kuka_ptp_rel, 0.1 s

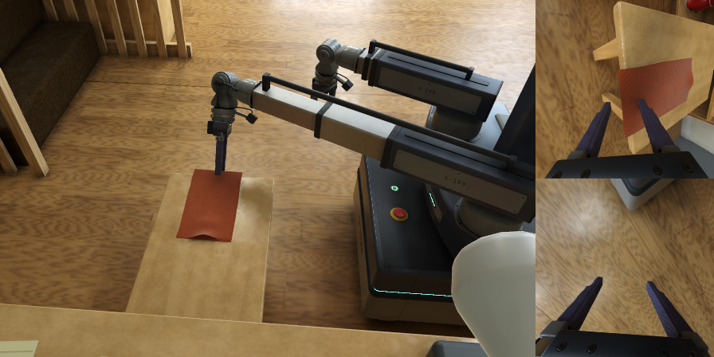R joints 28 5 5 0 -90 12, 414 -363 274, 0 0 -100, 64 77 1, 80. L joints -27 158 171 -30 -102 23, 707 -40 310, 4 53 -85, 1 85 53, 50. Torso joints 23. Camera 508 859 1186, 5 -70 -71, -100 -8 0

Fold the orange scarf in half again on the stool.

L: PTP_REL {A1 0.48, A2 -0.1, A3 -0.1, A4 -0.23, A5 -0.41, A6 -0.28}
L: GRIP(37.2)
